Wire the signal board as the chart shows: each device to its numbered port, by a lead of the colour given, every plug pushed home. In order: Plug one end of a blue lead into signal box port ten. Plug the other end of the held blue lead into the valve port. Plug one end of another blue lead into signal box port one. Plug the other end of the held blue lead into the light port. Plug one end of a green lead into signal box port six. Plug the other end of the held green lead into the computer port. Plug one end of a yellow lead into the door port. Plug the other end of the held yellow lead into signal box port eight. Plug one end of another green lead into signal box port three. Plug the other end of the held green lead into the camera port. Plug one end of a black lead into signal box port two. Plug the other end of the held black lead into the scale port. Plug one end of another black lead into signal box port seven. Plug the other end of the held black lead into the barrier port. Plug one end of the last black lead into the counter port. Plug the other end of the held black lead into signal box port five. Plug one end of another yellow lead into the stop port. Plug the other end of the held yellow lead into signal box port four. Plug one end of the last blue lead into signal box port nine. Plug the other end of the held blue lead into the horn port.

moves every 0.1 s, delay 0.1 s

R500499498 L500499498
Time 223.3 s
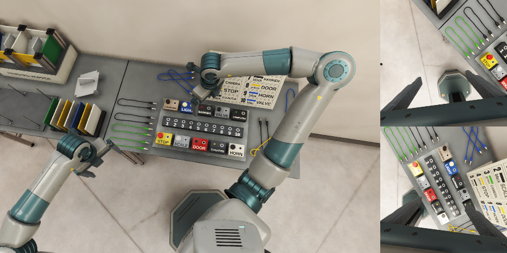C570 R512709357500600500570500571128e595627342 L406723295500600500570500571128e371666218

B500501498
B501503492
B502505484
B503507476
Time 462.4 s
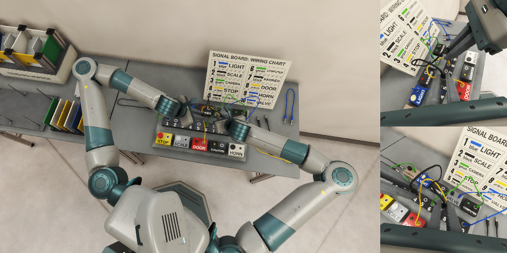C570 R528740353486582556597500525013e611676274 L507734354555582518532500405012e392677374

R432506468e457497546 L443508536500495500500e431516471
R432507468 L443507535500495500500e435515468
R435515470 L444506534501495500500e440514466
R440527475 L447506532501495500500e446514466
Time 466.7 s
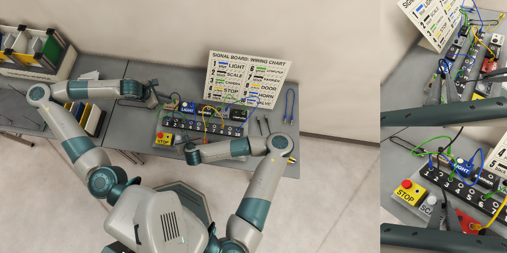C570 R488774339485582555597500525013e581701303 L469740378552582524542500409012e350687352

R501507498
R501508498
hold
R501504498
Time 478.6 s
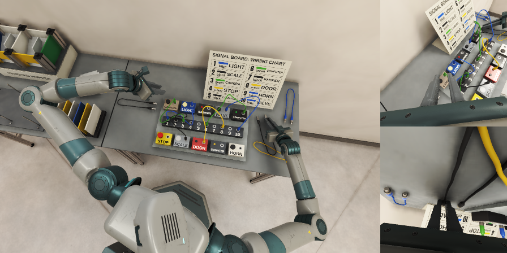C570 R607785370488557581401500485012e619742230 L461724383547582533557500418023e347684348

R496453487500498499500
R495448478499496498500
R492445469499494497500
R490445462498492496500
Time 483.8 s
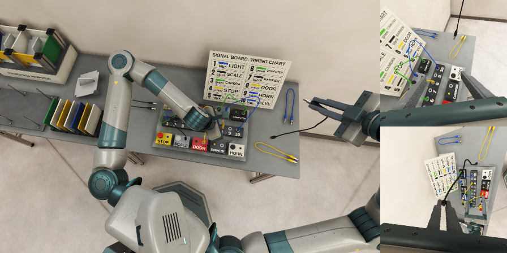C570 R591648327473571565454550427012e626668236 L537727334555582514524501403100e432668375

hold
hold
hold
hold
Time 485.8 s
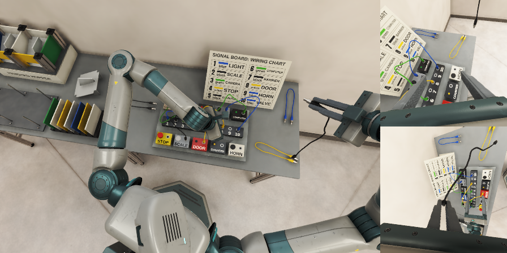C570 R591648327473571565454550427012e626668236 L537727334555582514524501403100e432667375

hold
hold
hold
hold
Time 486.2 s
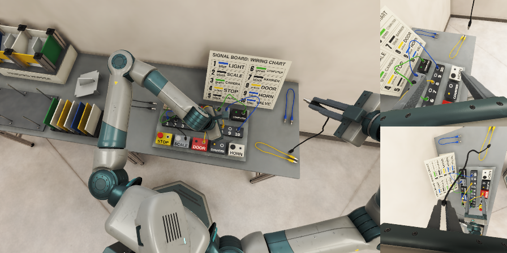C570 R591648327473571565454550427012e626668236 L537727334555582514524501403100e432668375

hold
hold
hold
hold
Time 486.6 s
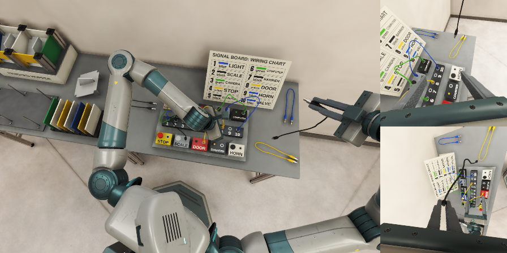C570 R591648327473571565454550427012e626668236 L537727334555582514524501403100e432667375

hold
hold
hold
hold
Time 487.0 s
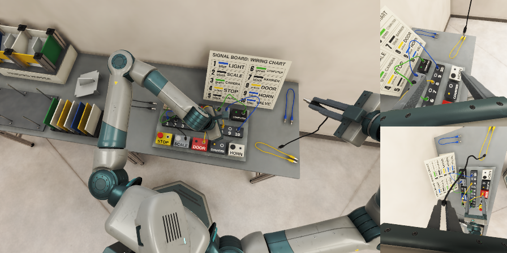C570 R591648327473571565454550427012e626668236 L537727334555582514524501403100e432668375

hold
hold
hold
hold
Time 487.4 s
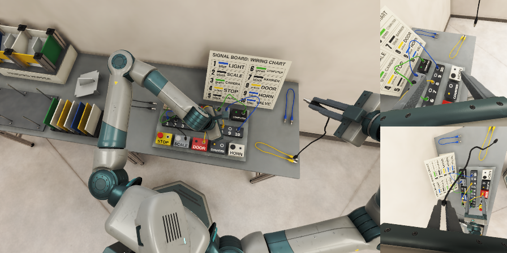C570 R591648327473571565454550427012e626668236 L537727334555582514524501403100e432668375

hold
hold
hold
hold
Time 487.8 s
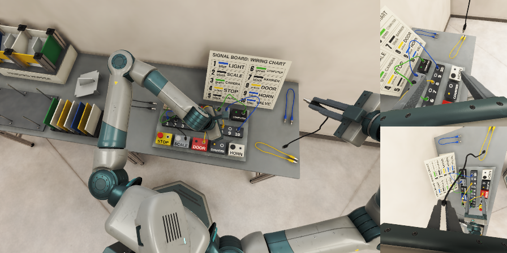C570 R591648327473571565454550427012e626668236 L537727334555582514524501403100e432667375

hold
hold
hold
hold
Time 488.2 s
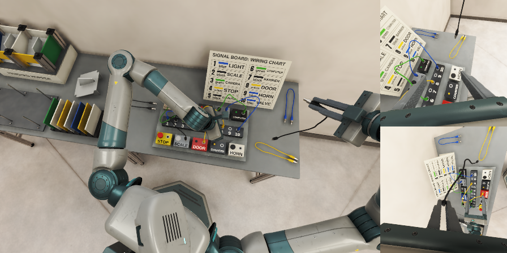C570 R591648327473571565454550427012e626668236 L537727334555582514524501403100e432668375

hold
hold
hold
hold
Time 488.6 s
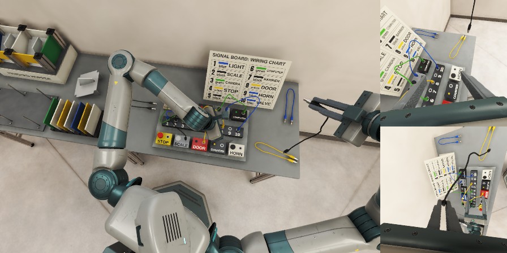C570 R591648327473571565454550427012e626668236 L537727334555582514524501403100e432667375

hold
hold
hold
hold
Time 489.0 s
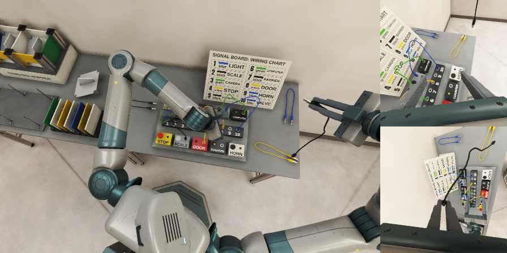C570 R591648327473571565454550427012e626668236 L537727334555582514524501403100e432668375

hold
hold
hold
hold
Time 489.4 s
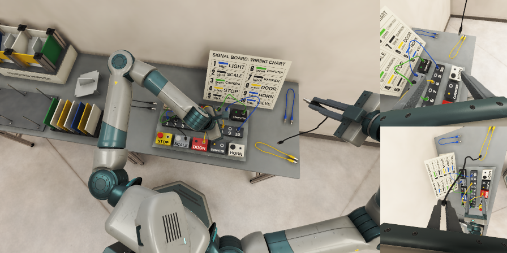C570 R591648327473571565454550427012e626668236 L537727334555582514524501403100e432667375

hold
hold
hold
hold
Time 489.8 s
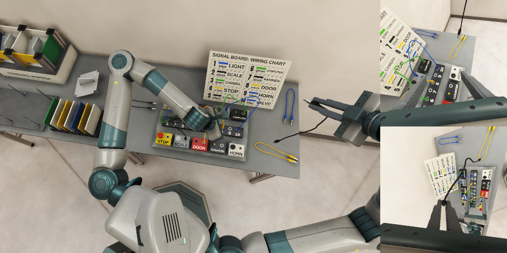C570 R591648327473571565454550427012e626668236 L537727334555582514524501403100e432668375

hold
hold
hold
hold
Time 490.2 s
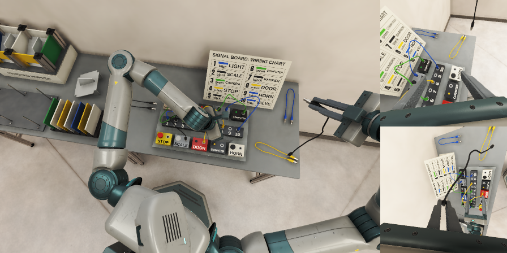C570 R591648327473571565454550427012e626668236 L537727334555582514524501403100e432667375

hold
hold
hold
hold
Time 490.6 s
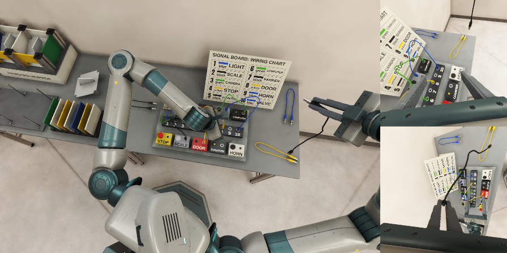C570 R591648327473571565454550427012e626668236 L537727334555582514524501403100e432668375

hold
hold
hold
hold
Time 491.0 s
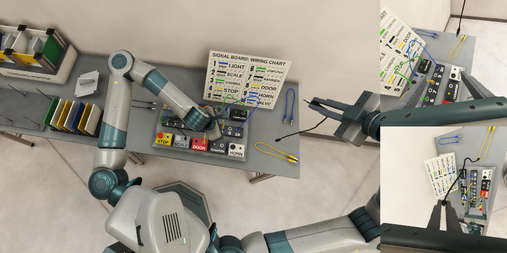C570 R591648327473571565454550427012e626668236 L537727334555582514524501403100e432667375

hold
hold
hold
hold
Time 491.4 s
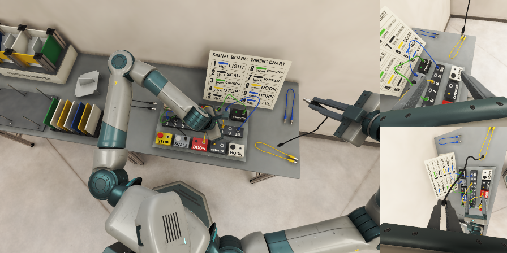C570 R591648327473571565454550427012e626668236 L537727334555582514524501403100e432667375

hold
hold
hold
hold
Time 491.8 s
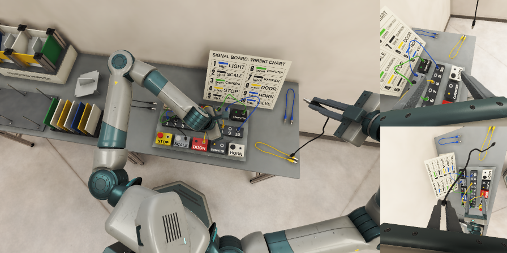C570 R591648327473571565454550427012e626668236 L537727334555582514524501403100e432668375

hold
hold
hold
hold
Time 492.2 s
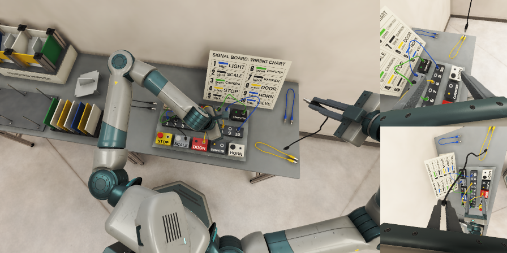C570 R591648327473571565454550427012e626668236 L537727334555582514524501403100e432667375

hold
hold
hold
hold
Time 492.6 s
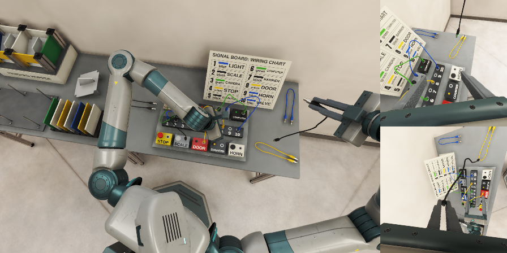C570 R591648327473571565454550427012e626668236 L537727334555582514524501403100e432668375

hold
hold
hold
hold
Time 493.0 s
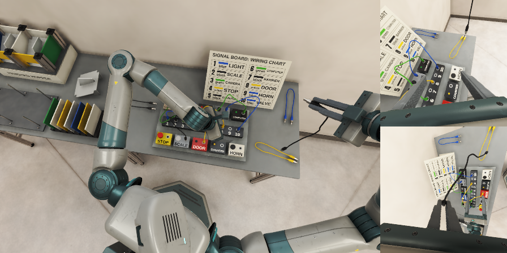C570 R591648327473571565454550427012e626668236 L537727334555582514524501403100e432667375

hold
R496497499500498498500
R493496498501495496500
R488493498503491494500
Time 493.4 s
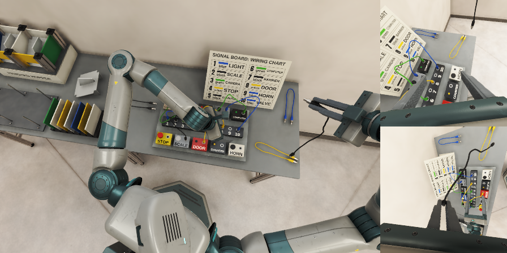C570 R591648327473571565454550427012e626668236 L537727334555582514524501403100e432668375

R483491498504488492500
R478488498505486490500
R473487499506485489500
R468486501507484488500
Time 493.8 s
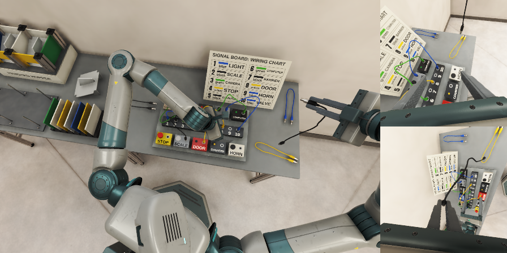C570 R587646327471571565467556424012e625667238 L537727334555582514524501403100e432667375

R464487503508483488500
R459486504509483489500
R455486506510484489500
R450487508510484490500
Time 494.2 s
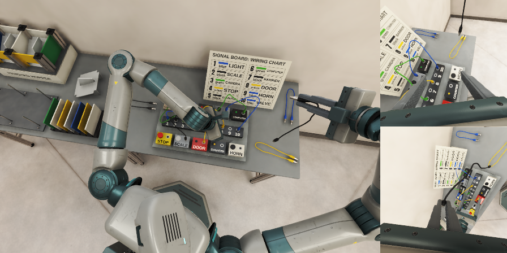C570 R577642327469569565489565425012e623664243 L537727334555582514524501403100e432667375

R446489509511484490500
R443491510511484491500
R443492511512484491500
R445494510512484492500
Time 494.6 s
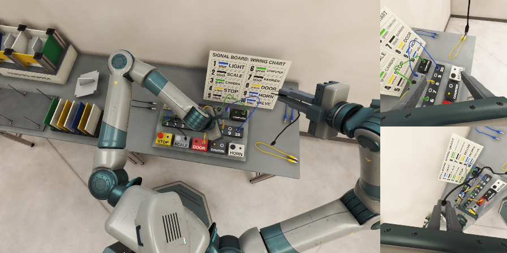C570 R561638331465565567510574433012e620662250 L537727334555582514524501403100e432667375

R450496509512483492500
R455498507512483493500
R460499505512484493500 L500499499
R465500504512484494500
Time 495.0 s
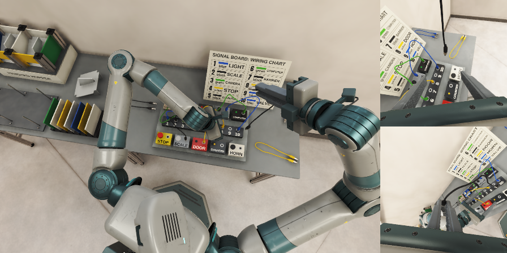C570 R544637334458560568528580447012e616662259 L537727334555582514524501403100e432667375

R470500503512485495500
R475500502511486496500
R480500501509488497500
R486500500507491498500
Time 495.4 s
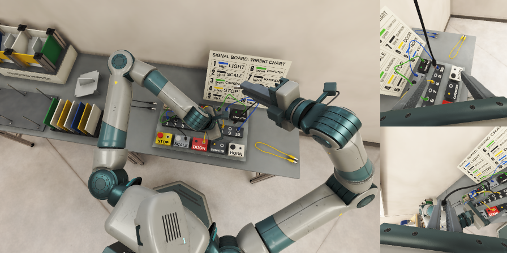C570 R534638336451554568541584463012e614665264 L537727334555582514524501403100e432667375

R490499499505494499500e501507502
R494499499503496499500e501504501
hold
hold
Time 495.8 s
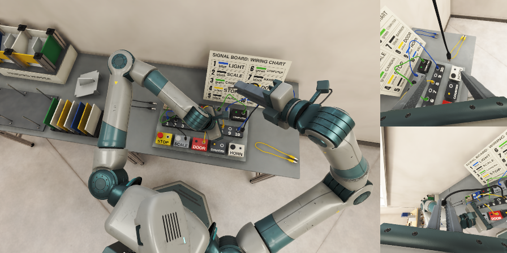C570 R530638336446551567545585472012e614668265 L537727334556582514524500403100e432667375

hold
hold
hold
hold
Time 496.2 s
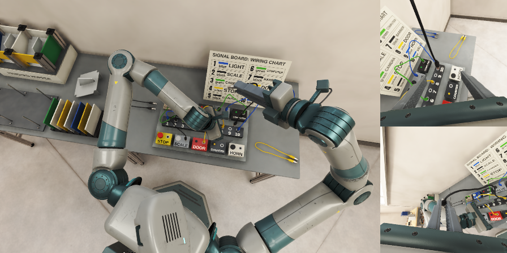C570 R530638336445551567546585473012e614668265 L537727334556582514524500403100e432667375

R499500498
hold
hold
hold
